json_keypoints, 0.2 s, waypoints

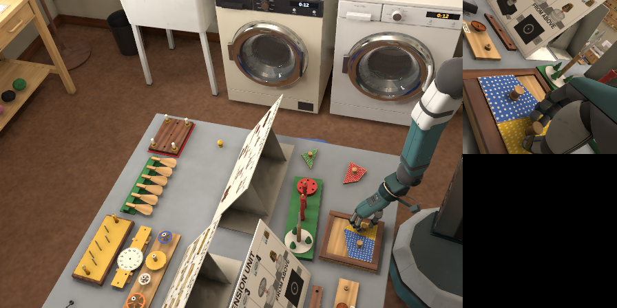R 410 -378 851, 9 0 -100, 58 -81 5, 23, tips 15 28 124, 24 66 125, 6 67 125. Base. Camera 1280 -290 2218, -55 -35 -76, -43 90 -10
{"arm": {"points": [399.9, -378.1, 970.1, 397.6, -360.6, 849.4, 422.8, -395.6, 851.6], "thumb": [14.7, 28.2, 124.2], "index": [23.8, 65.9, 125.2], "middle": [6.0, 67.0, 125.3]}, "base": [0.0, 0.0, 0.000]}

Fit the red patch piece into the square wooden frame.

{"arm": {"points": [400.3, -378.0, 970.2, 397.0, -359.7, 849.4, 423.7, -396.8, 851.7], "thumb": [14.8, 26.9, 124.2], "index": [23.8, 67.3, 125.2], "middle": [6.0, 67.4, 125.3]}}
